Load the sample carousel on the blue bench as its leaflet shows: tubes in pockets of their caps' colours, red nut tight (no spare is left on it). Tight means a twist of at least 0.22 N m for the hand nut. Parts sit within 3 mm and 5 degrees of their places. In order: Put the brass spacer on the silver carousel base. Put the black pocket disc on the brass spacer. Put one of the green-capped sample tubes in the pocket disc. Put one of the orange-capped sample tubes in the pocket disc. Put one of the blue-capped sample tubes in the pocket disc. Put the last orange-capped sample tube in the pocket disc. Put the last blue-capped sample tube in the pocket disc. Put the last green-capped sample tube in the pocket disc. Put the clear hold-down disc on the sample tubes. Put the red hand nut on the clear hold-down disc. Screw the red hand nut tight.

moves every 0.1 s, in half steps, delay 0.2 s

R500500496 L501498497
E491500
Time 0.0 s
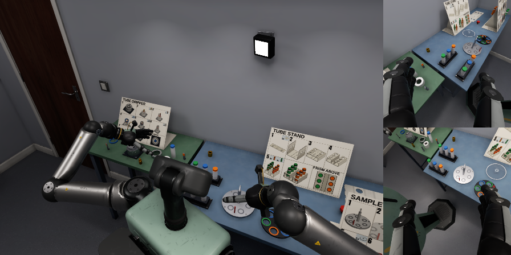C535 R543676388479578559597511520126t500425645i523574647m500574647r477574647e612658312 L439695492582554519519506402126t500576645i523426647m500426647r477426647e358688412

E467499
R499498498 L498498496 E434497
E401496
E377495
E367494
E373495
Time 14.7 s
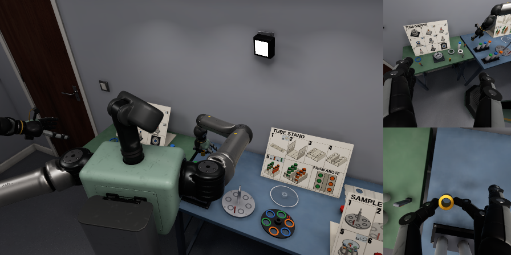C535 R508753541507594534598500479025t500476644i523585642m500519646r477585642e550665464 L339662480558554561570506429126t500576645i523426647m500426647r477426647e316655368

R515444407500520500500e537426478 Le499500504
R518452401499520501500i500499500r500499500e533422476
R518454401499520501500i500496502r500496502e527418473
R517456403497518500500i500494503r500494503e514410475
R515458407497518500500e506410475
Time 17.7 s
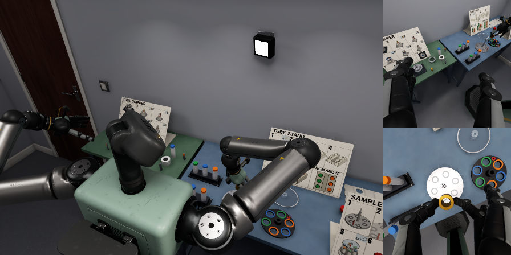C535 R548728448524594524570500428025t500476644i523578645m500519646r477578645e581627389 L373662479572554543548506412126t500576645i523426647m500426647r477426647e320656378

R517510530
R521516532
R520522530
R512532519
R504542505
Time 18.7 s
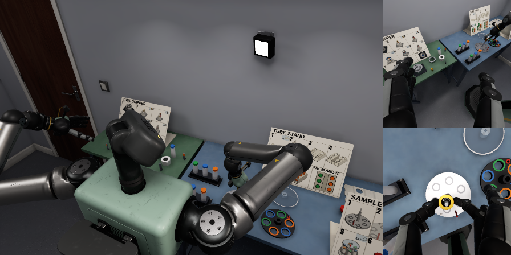C535 R552744457525594524570500428025t500476644i523578645m500519646r477578645e580637395 L373662479572554543548506412126t500576645i523426647m500426647r477426647e320656378

R498568495528496467500e464562551
R498564495529496466500m500491498e463586546
R498560495526496471500e460588537
R500548496518496480500
R500534496511496488500
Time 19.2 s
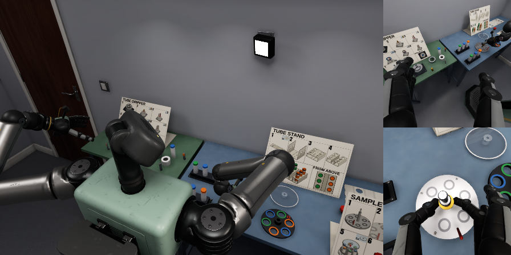C535 R552762456546578544572497431025t500476644i523578645m500519646r477578645e573653405 L372662479572554543548506412126t500576645i523426647m500426647r477426647e320656378

R500518496
hold
hold
hold
R501504498501502503500t500503499m500495498
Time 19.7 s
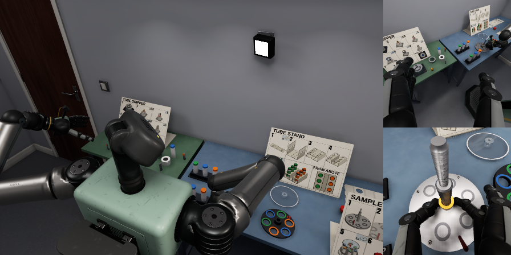C535 R552767456551570550573496432024t500477644i523578645m500519647r477579645e568662409 L373662479572554543548506412126t500576645i523426647m500426647r477426647e320656378

R502502497502504504500t500499500m500499500
Rm500501500
R500502496t500499500
R498500495t500499500m500501500
R497496494t500499500m500501500r500499500
R491480488t500495500i500502499m500505500r500501500
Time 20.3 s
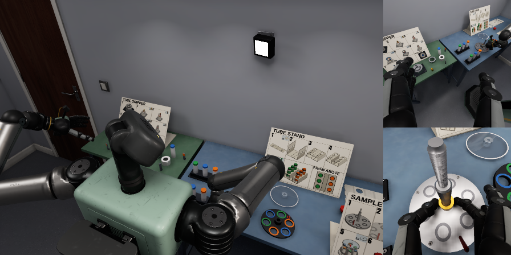C535 R552767457551570550572497431027t500475644i523578645m500520647r477579645e567663409 L373662479572554543548506412126t500576645i523426647m500426647r477426647e320656378

R486462480t500491501i500513493m500510500r500513493
R482436478499502506500t500489501i500514492m500512500r500514492e496450507
R482414483499506511500i500514492r500514491e487406515
R491398488495510518500t500496500i500513491r500512491e502380492
R502394492491514525500t500499500i500510492r500510492e539398451
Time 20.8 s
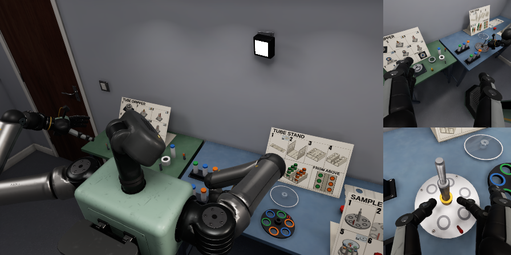C535 R549760453549572550572499431043t500468645i523588640m500529647r477588640e567658410 L373662479572554543548506412126t500576645i523426647m500426647r477426647e320656378

R525406484489518528500e573432412
R549422475489520531500i500503497r500504497e579450393
R572452463489518531500i500502498
R587476453489518528500
R594490448488518525500
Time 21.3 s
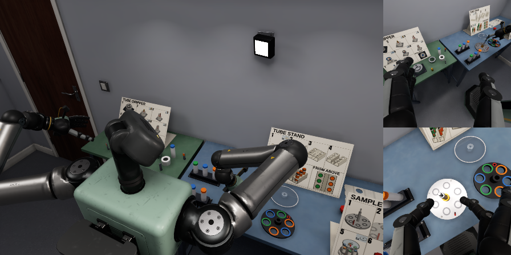C535 R553735449539584538561507421052t500464645i523601630m500534647r477602630e579635394 L373662479572554543548506412126t500576645i523426647m500426647r477426647e320656378

R596494449489518524500
R597498447490518522500
R597500447488518521500e522512409
R593504449485520522500
R583516455485520522500
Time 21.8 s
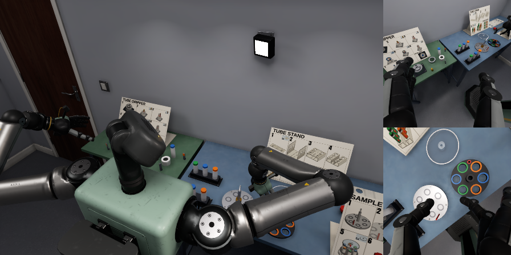C535 R577732436523595523544511411052t500464645i523602629m500534647r477603629e595637361 L373662479572554543548506412126t500576645i523426647m500426647r477426647e320656378

R562542468485520522500
R539568481485520519500
R517582491484518516500
R506584497486516513500
R501568498493510508500e495522536
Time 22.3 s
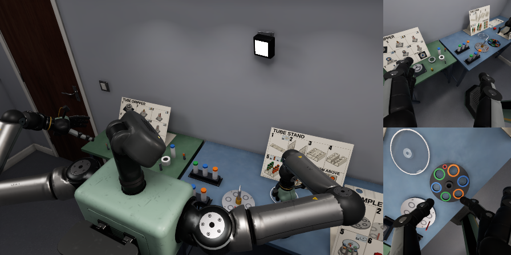C535 R595741426506600507525505403052t500464645i523602629m500534647r477603629e597642354 L373662479572554543548506412126t500576645i523426647m500426647r477426647e319656378

R499546497
R499522497
hold
hold
hold
